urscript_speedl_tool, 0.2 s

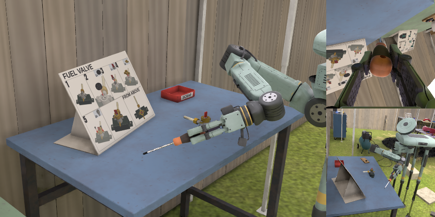R 116 501 1116, -92 40 -3, -9 -30 -95, 32. Base. Camera 631, 1 35 94, 100 -3 0

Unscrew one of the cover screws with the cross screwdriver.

speedl(in_tool([-0.091, -0.033, -0.044, 0.14, 0.35, 0.41]), a=5)
rq_move(255)
set_base([0.000, 0.000, 0.00])
